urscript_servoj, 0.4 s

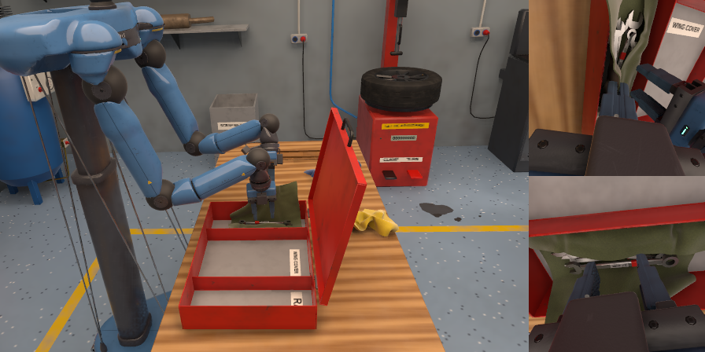R joints -12 9 102 8 -108 101, 482 -99 83, 3 14 -99, -100 -7 -4, 48. L joints -16 17 98 27 -105 25, 507 -8 143, 0 -46 -89, 0 -89 46, 2. Torso joints 762. Base. Camera 547 -1281 834, -4 89 -45, 100 3 -4
servoj([-0.2144, 0.1609, 1.7817, 0.1340, -1.8789, 1.7569]) # right
rq_move(125) # right
servoj([-0.2783, 0.2940, 1.7182, 0.4727, -1.8388, 0.4415]) # left
rq_move(250) # left
set_torso([0.762])
set_base([0.000, 0.000, 0.0000])

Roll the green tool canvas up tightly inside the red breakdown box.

servoj([-0.1808, 0.0926, 1.9086, 0.1765, -1.9005, 1.6018]) # right
rq_move(111) # right
servoj([-0.2975, 0.3035, 1.7154, 0.4394, -1.8528, 0.4557]) # left
rq_move(251) # left
set_base([0.000, 0.000, -0.0001])
